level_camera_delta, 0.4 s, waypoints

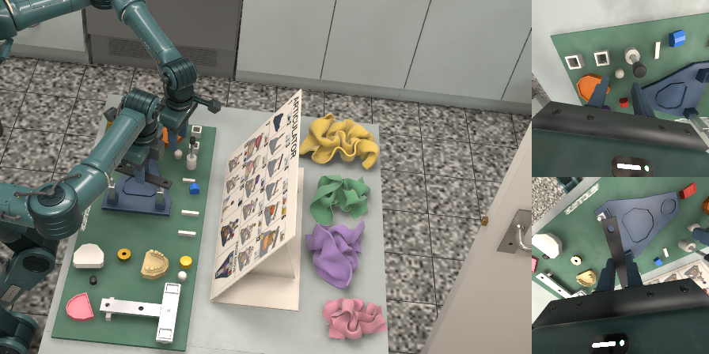R -132 1408 1231, 0 100 0, 35 0 94, 19. L -65 1468 1402, 0 100 0, -40 0 -92, 40. Base. Camera 1543, 8 75 66, 99 -10 0

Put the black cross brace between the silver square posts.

R486512506500472500481 L500500500 B500500500
